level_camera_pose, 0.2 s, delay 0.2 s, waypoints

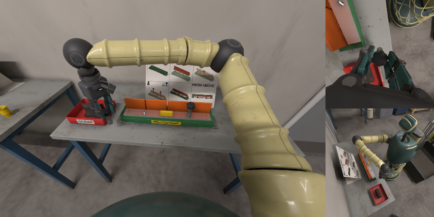R -246 351 378, -1 100 0, -56 0 -83, 38. Camera 1286, 0 67 75, 100 0 0
R438588345499600500444500417038

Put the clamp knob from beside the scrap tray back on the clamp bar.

R443581346500600500444500417028
